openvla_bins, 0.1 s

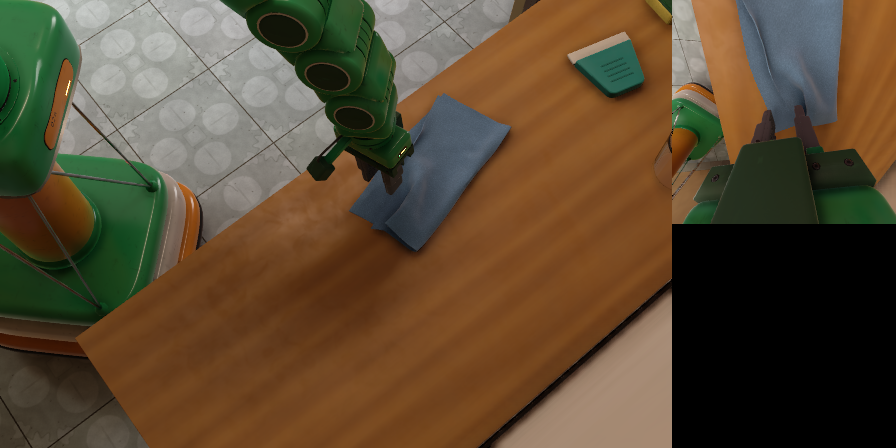R 66 -68 1131, 17 45 88, 78 48 -40, 30. Camera 1073, -4 -38 -92

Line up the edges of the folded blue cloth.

128 131 130 132 122 131 82
